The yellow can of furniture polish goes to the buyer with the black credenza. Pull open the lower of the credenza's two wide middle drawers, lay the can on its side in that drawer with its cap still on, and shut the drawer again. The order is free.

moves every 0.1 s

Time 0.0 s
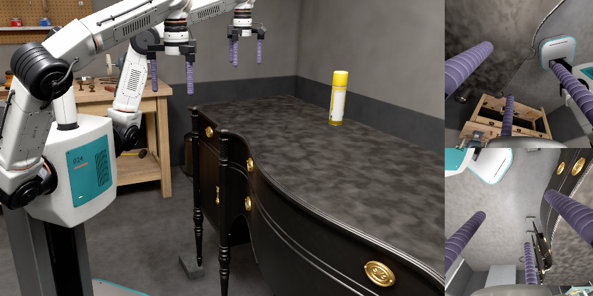C520 R469554530500600501539499592116e397531475 L518549630500600500461500408116e430523609

R498499499 L498499499
R498497499 L498497499
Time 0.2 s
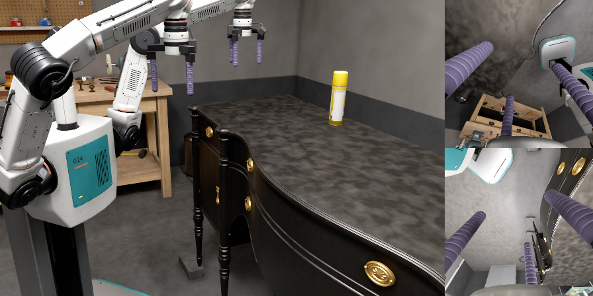C520 R469554530500600501539499592116e397531475 L518549630500600500461500408116e430523609

R498493500e502494501 L498492499e503494500
R498487500e502487500 L499486500e502487500
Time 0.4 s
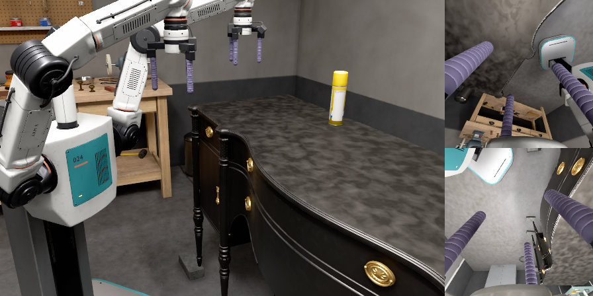C520 R469552530500600501539499592116e397530476 L518547630500600500461500408116e430522609

R498481499e502482500 L498481500e502482500
R498476499e501480503 L498476499e504481501
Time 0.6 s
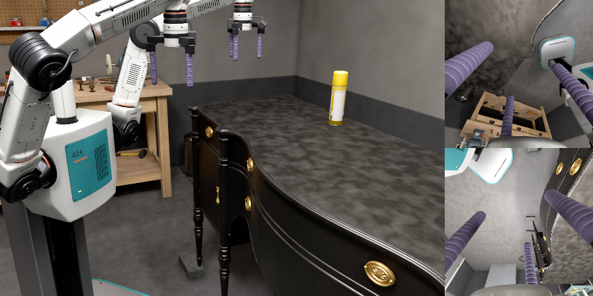C520 R469547530500600501539499592116e397525475 L518543630500600500461500408116e430518609

R499473500e503481501 L498472499e505481501
R499474500e504481500 L498474500e504480500
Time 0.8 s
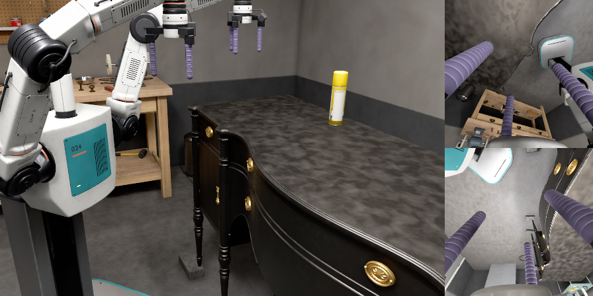C520 R469541530501600501539499592116e397521476 L518536630500600500461500408116e430513609

R499476499e502480499 L499476499e503480500
R498478498e501479500 L499478499e503479500
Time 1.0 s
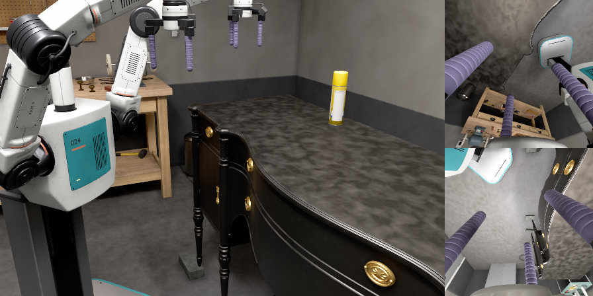C520 R469536530501600501539499592116e397516476 L519531630500600500461500408116e430509609

R498477499e501479500 L498477499e503479500
R498477500e501479501 L498477499e502479500
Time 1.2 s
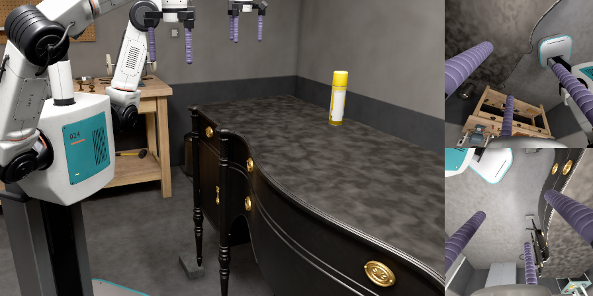C520 R469531530501600501540499592116e397511475 L519527630500600500461500408116e430504609

R498477500e501479501 L498477500e502479500
R498478499e501479501 L498477500e502479500
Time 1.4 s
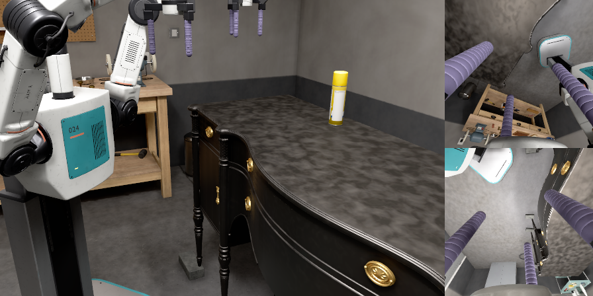C520 R469527530501600501539499592116e397506476 L518522630500600500461500408116e430498610

R499477499e501479501 L498476499e503479500
R499477499e501479501 L498477499e502479500
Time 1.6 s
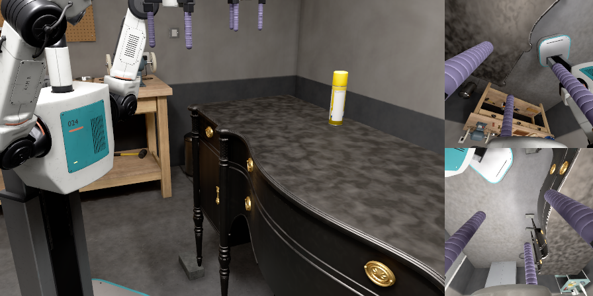C520 R469522530501600501539499592116e397501476 L518517630500600500461500408116e430493610

R498478499e501479501 L498478499e502479499
R498481499e500478501 L498480499e501479499
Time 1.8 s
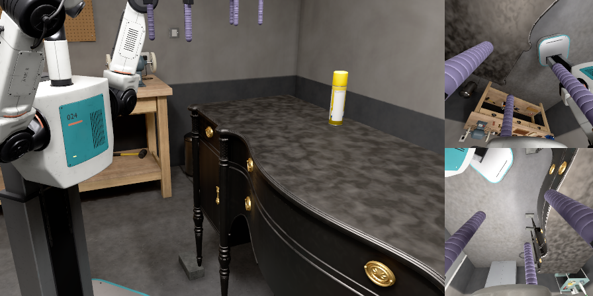C520 R469517530500600501539499592116e397496476 L518512630500600500461500408116e430488609

R498485499e501482499 L498485499e500481499
R498491500e502490499 L498491500e501489499
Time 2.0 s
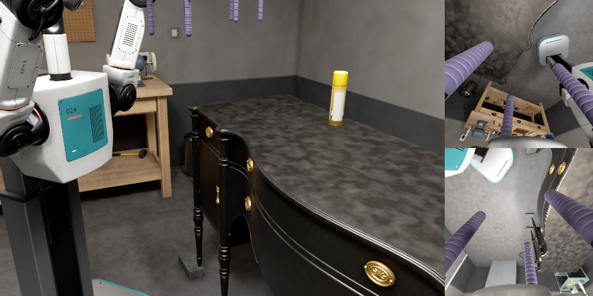C520 R469514530500600500539499592116e397491475 L518509630500600500461500408116e430484609

Re502498500 Le503498499
hold
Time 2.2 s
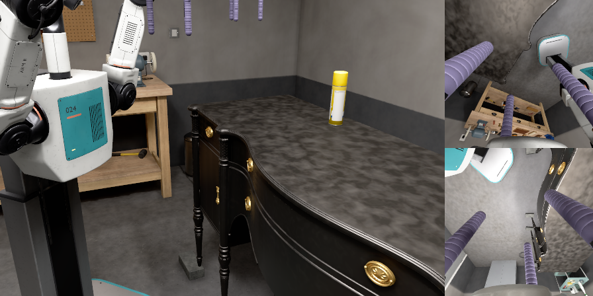C520 R469514530500600501539499592116e397491475 L518509630500600500461500408116e430483609

hold
R498499499 L498499499
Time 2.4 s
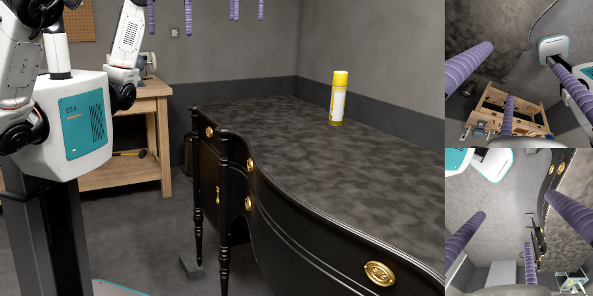C520 R469514530500600501539499592116e397491475 L519509630500600500461500408116e430483609

hold
R498501500501500499500 L499500499499500499500
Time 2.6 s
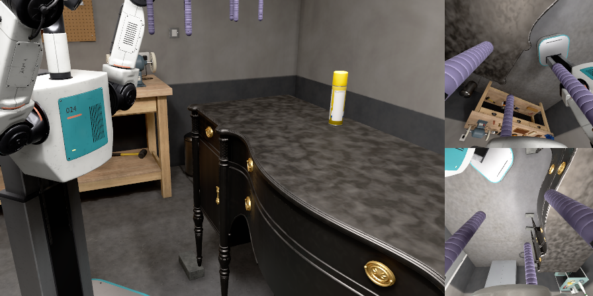C520 R469514530500600501539499592116e397491475 L519509630500600500461500408116e430483609

R500506501501501498500 L503503499498499498500e503501498
R503514503502502497500 L508509500496497496500e505502495
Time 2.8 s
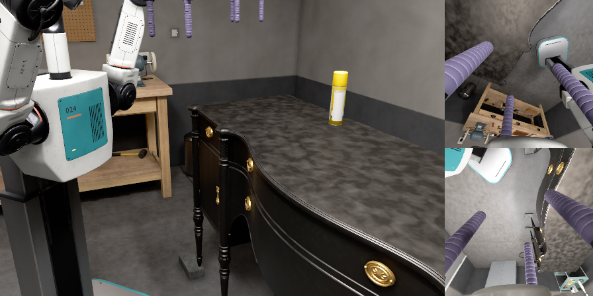C520 R470517531502600501540498592116e398491473 L520511630502600497462498407116e430483609

R506523507504504494500 L515514501493495494500e506502494
R508531509506505492497 L519518502491494493500e508502493
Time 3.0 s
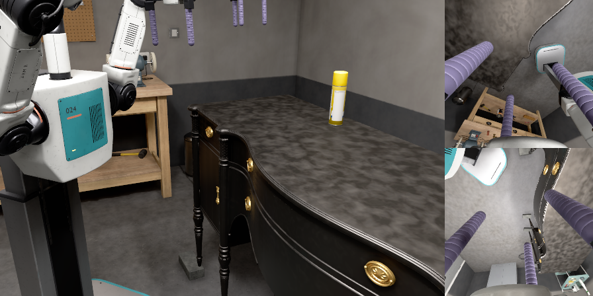C520 R472523533507600505543493590116e399494469 L524515630507599491466494406116e430483607

R510535511507505491500 L520520502490494492500e510503490
R511539512508506491496 L520520502490493492500e511504487
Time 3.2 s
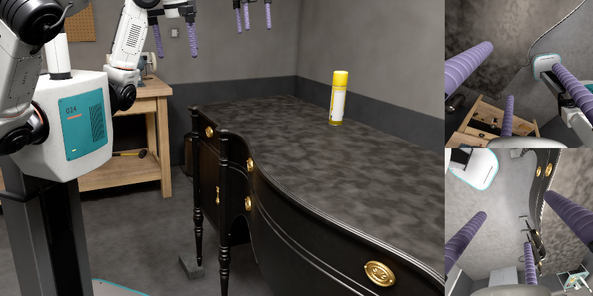C520 R474531535514599509546485588112e402498461 L529520631513598484470488405116e432484605

R512542513508507490500 L520520503490493492500e513504486
R513545513508507488500 L520521503491494491500e512504490
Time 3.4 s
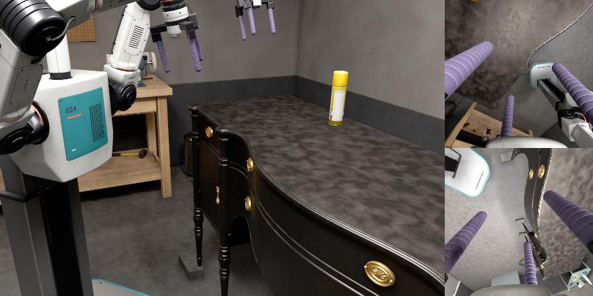C520 R478541538522597514549477584112e405502455 L534525632519595478474483405116e435485602

R513548514509507488500 L520521503491493491500e509504498
R513550515509507488496 L520520503490493491500e507503504
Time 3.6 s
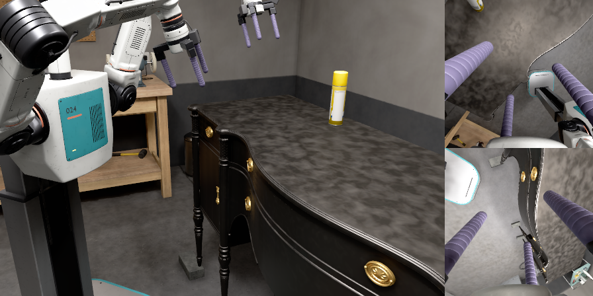C520 R481552541532593518551467579108e407508450 L539530632527592472478477405116e436485602

R513548515509507488500 L520520503490493492500e507502506
R512547515509507488500 L521520503490493492500e507503507
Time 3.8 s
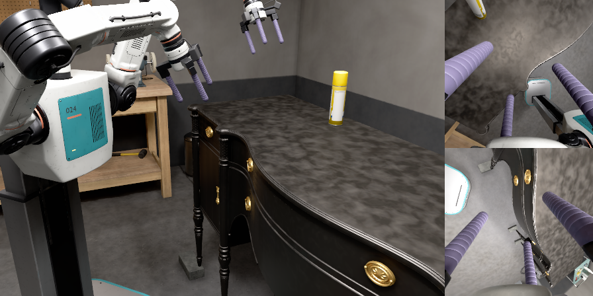C520 R484563545541589522552457574108e410513446 L544535633534588466482471406116e438486603

R511546514509507488500 L522520503490494491500e508504508
R511545513509507488497 L521519503490494491500
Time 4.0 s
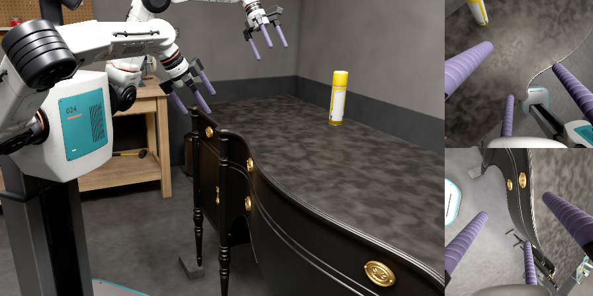C520 R487573548550583525552448568105e412517444 L549539634541583461484465408116e439487605

R512541512508506488500 L520519503490493492500
R512539511507506489500 L520520503490493492500
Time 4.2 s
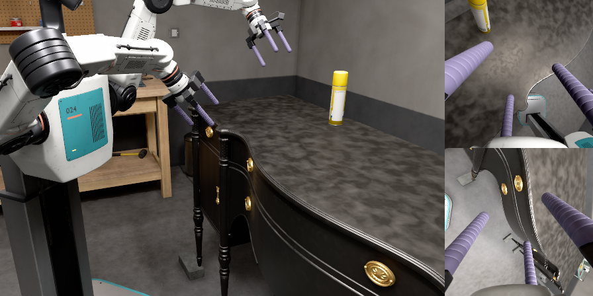C520 R490582551558577527551440562105e415521443 L554544635547577457486459410116e441487608

R511539510507506490500 L520520504490493491500
R510539509507506490497 L520519504490493491500e511506512
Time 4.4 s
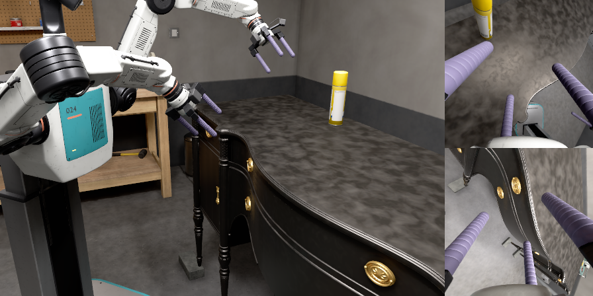C520 R492591553564571529549434556102e419524444 L559549636555570454488452413116e442488611

R510537508507506490500 L521518503490493492500e512507513
R510535508507505490500 L521518502490494492500e512508516
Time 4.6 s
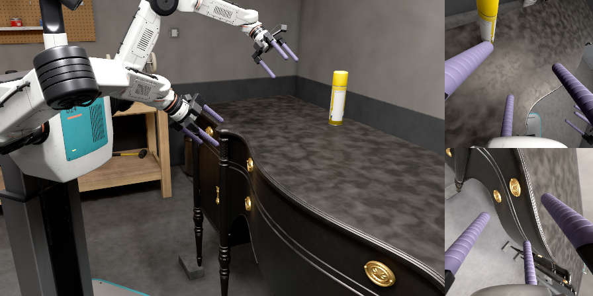C520 R495599555570565529547427550102e423529446 L564553637561563452490447416116e444489614

R510535508506505490500 L521518502490494491500e512509517
R510536508506506490500 L521518503490493491500
